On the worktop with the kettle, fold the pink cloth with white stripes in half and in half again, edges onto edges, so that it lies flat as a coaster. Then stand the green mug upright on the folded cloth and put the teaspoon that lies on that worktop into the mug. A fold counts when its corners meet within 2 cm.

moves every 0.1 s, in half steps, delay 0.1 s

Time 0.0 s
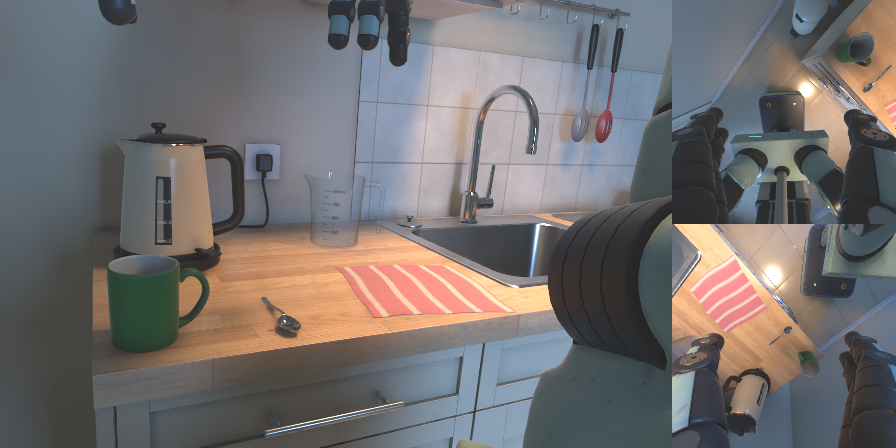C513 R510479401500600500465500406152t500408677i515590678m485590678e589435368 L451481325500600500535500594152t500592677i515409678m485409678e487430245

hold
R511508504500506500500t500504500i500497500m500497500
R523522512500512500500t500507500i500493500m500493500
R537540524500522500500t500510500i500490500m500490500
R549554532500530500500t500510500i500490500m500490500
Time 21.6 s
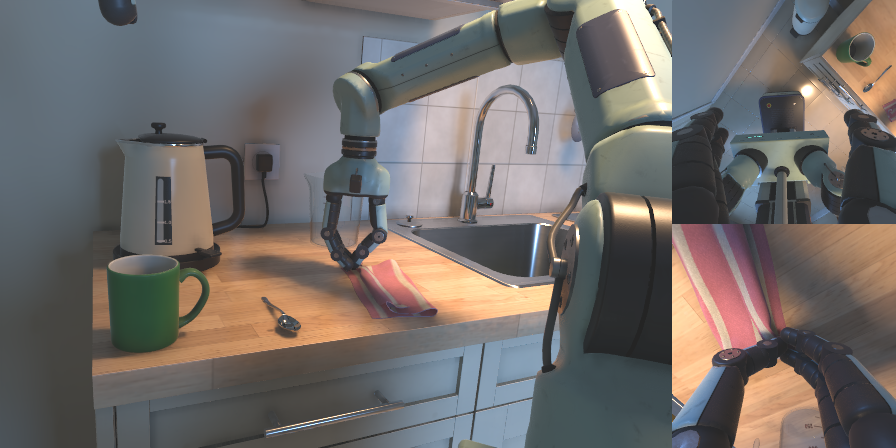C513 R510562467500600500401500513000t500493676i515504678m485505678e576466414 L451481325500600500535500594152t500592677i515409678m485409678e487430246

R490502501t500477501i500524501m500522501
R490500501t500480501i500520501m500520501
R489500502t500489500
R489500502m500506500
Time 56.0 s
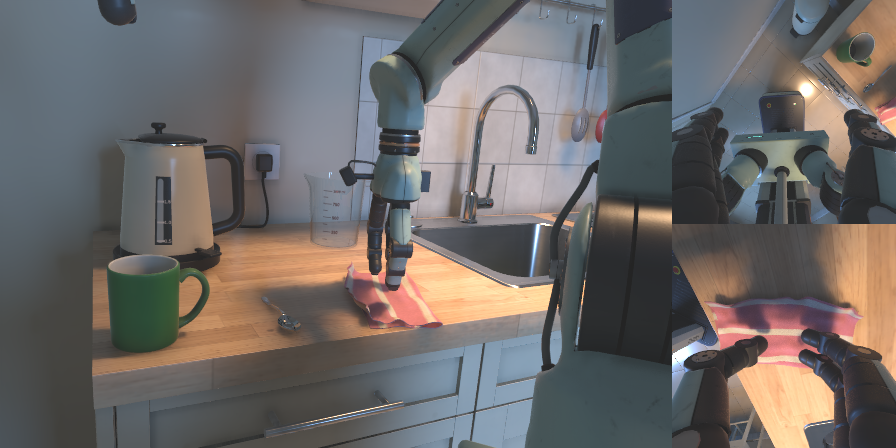C513 R523558437500600500490500600042t500467677i515532678m485532678e571437383 L451481324500600500535500594152t500592677i515409678m485409678e488430246

R499500498500500500500
hold
hold
R501516502t500504500i500497501m500497501
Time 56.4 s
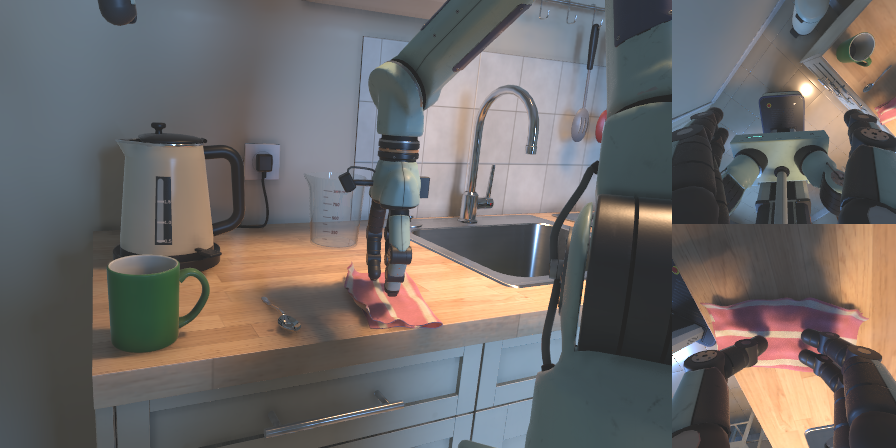C513 R523559437500600500490500600042t500467677i515532678m485532678e571438384 L451481325500600500535500594152t500592677i515409678m485409678e488430246

R500528500t500505500i500496501m500496501
R500526500t500505500i500495500m500495500
R500514500t500505500i500494500m500494500
Rt500505500i500494500m500494500
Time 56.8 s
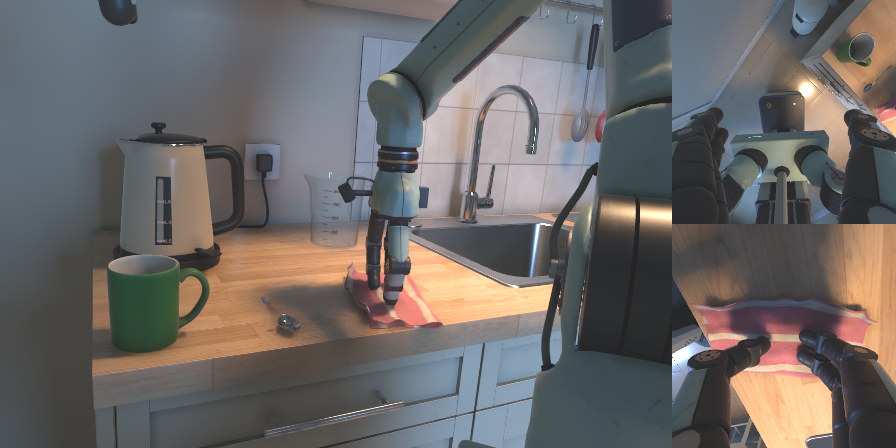C513 R523564438500600500490500599035t500471677i515528678m485528678e573440387 L451481325500600500535500594152t500592677i515409678m485409678e487430246

Rt500505500i500495500m500495500
Rt500505500i500495500m500494500
Rt500505500i500495500m500495500
Rt500505500i500495500m500495500
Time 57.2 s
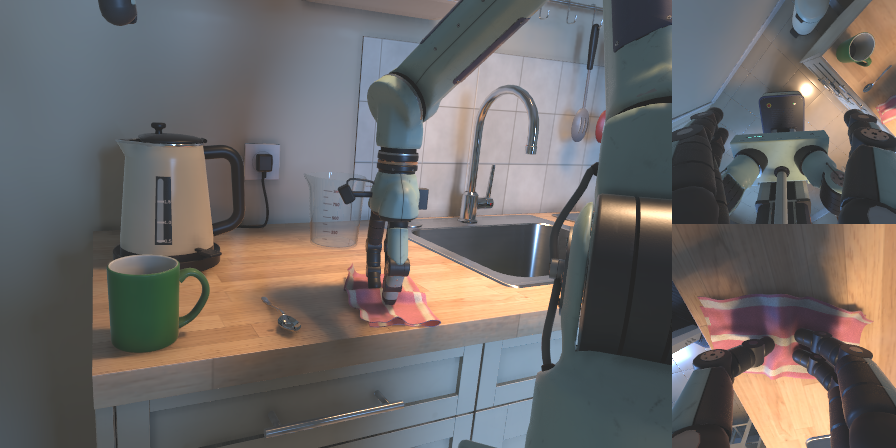C513 R523564437500600500490500599023t500477677i515522678m485522678e573440387 L451481325500600500535500594152t500592677i515409678m485409678e487430246

Rt500505500i500495500m500495500
Rt500505500i500495500m500495500
Rt500505500i500495500m500495500
Rt500504500i500495500m500495500
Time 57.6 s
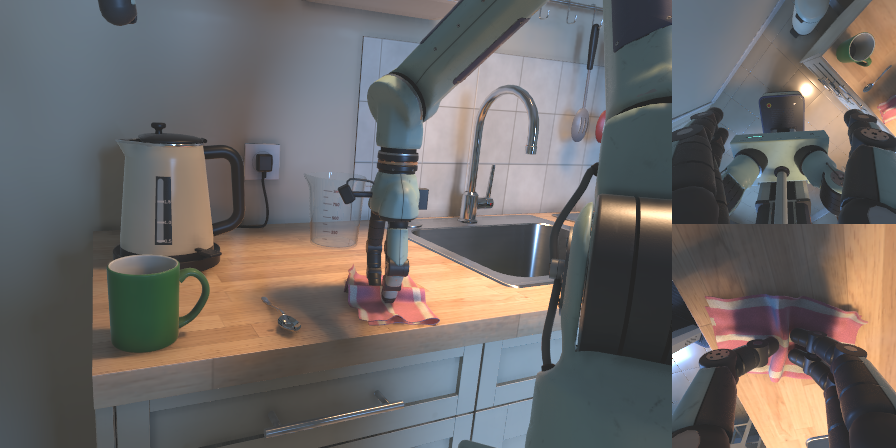C513 R523564437500600500490500599011t500483676i515516678m485516678e573440387 L451481325500600500535500594152t500592677i515409678m485409678e488430246

Rt500504500i500495500m500495500
Rt500504500i500495500m500495500
Rt500504500i500495500m500495500
Rt500504500i500495500m500495500
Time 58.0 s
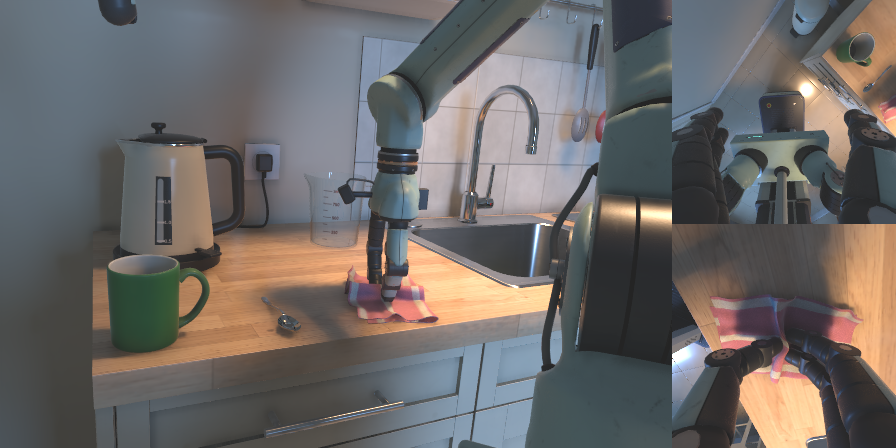C513 R523564437500600500490500600000t500488676i515511678m485510678e573440387 L451481325500600500535500594152t500592677i515409678m485409678e488430246

R502500499t500504500i500495500m500495500
R502482496t500499500i500494500m500494500
R502458493t500502499i500498499m500498499
R501440486t500508497i500494497m500494497
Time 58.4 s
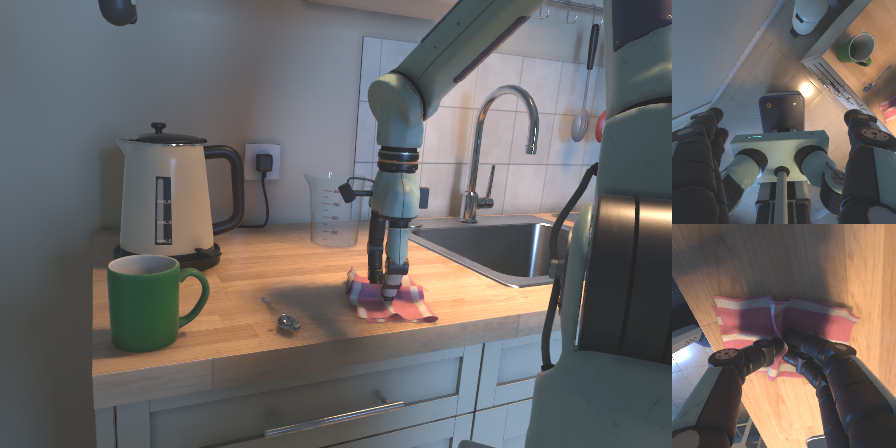C513 R523563437500600500490500599000t500489677i515508679m485507679e572439386 L451481325500600500535500594152t500592677i515409678m485409678e488430246

R501434483t500515494i500491495m500491495
R502430475t500517492i500488494m500488494
R502428469
R503430461e446468407
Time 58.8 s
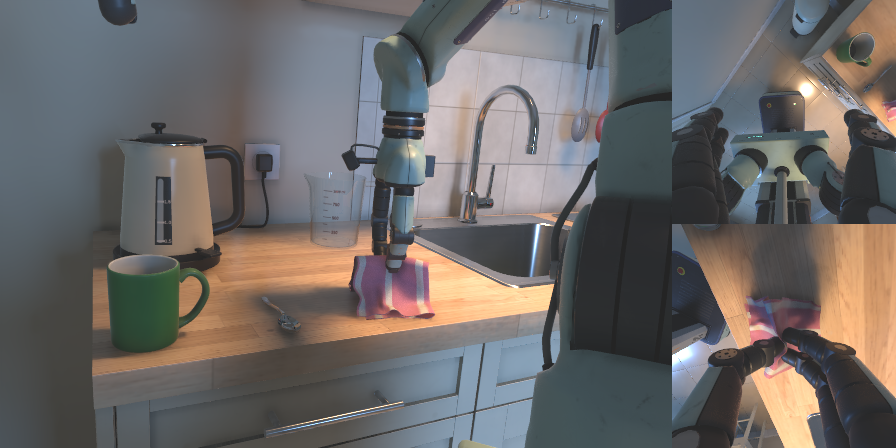C513 R524549434500600501490500600000t500489677i515507678m485507678e564431371 L451481325500600500535500594152t500592677i515409678m485409678e488430246

R504438459e462476416
R502468466
R504502480
R501526507
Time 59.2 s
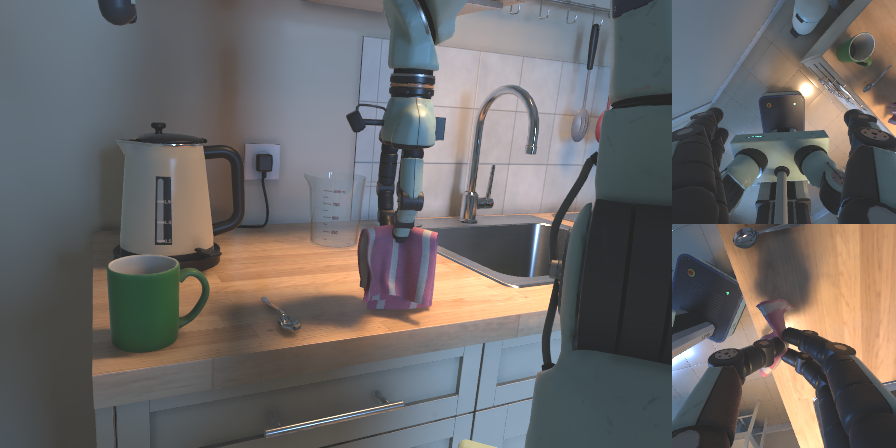C513 R524537426500600501490499599000t500490677i515507678m485507678e555425353 L451481324500600500535500594152t500592677i515409678m485409678e487430246

R498534534
R496534548
R495530552
R493530551
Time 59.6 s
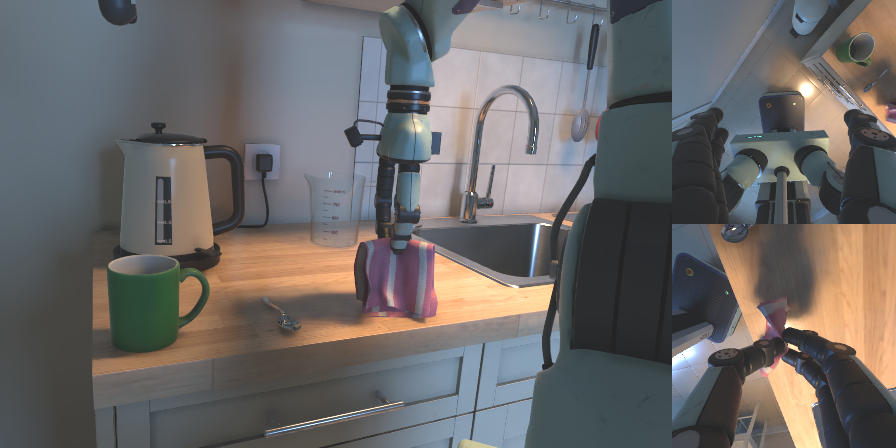C513 R524543431500600500490500600000t500490677i515507678m485507678e559428363 L451481325500600500535500594152t500592677i515409678m485409678e488430245

R495532549
R495534549
R494534548e537544571
R495534546e524544564
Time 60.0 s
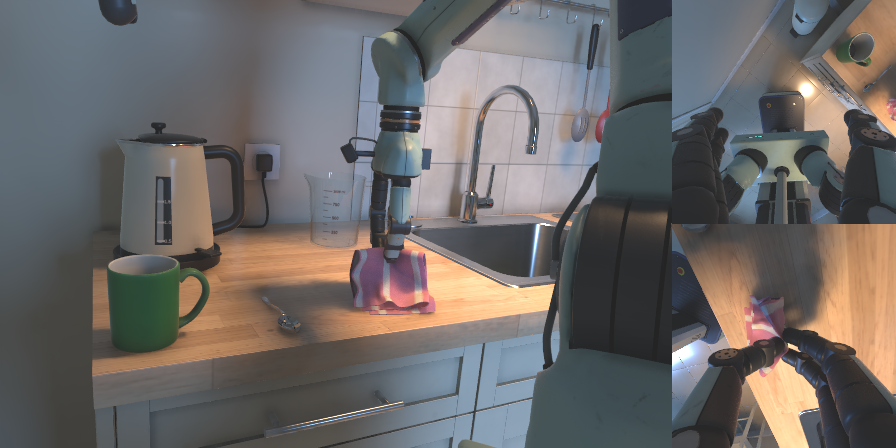C513 R523550441500600499490501600000t500490677i515507678m485507678e571437381 L451481325500600500535500594152t500592677i515409678m485409678e487430245

R495534546e518544558
R496534548e514544556
R494532548e509542550
R494524548e504538544
